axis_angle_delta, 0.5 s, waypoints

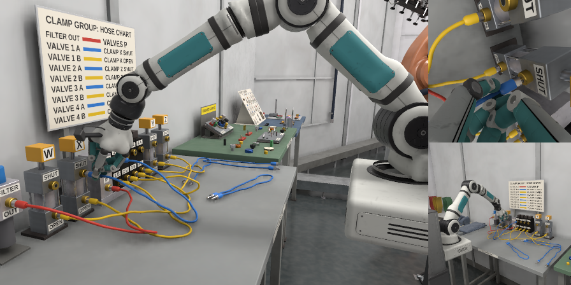R 764 198 132, 46 6 -88, 39 -91 14, 15, tips 0 -12 148, -20 6 93, 15 21 146, -6 6 146, 12 4 124. Base. Camera 159 806 393, 40 -89 -22, -91 -41 1

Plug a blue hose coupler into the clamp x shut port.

position: 0.9 0.0 0.1; rotation: 0.11 -0.96 0.25 1.3; gripper: 1.4; thumb: 0.0 2.2 -1.3; index: 0.0 0.0 0.1; middle: 0.0 0.0 0.0; ring: 1.7 -0.6 -0.8; little: 0.0 0.0 0.0
base: 0.0 0.0 0.0
